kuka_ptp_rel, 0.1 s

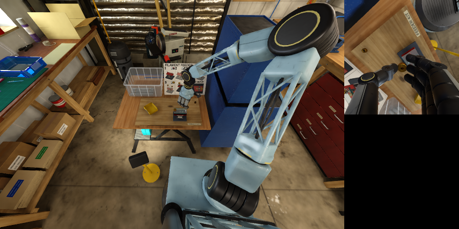R joints 22 40 49 114 -43 46 -95, 629 165 158, -1 0 -100, -85 53 0, 20, tips 0 -21 176, 30 19 177, 0 22 179, -30 18 177. Torso joints 480. Camera 11 211 870, 57 6 -82, 11 -99 0

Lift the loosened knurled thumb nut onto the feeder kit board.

PTP_REL {A1 -2.04, A2 0.53, A3 -2.59, A4 -1.85, A5 1.59, A6 -0.36, A7 7.84}
GRIP(4.9)
